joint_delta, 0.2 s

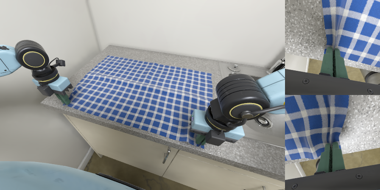R joints 113 29 -121 131 -87 63 -86, 305 -108 18, 1 0 -100, 1 -100 0, 3. L joints 77 91 -84 123 87 -84 33, 310 430 18, 0 0 -100, 2 -100 0, 2. Torso joints 273. Camera 98 24 395, 66 21 -72, 30 -95 0

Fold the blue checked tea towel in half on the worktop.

R520505515503519514495502 L513506519505514484498498
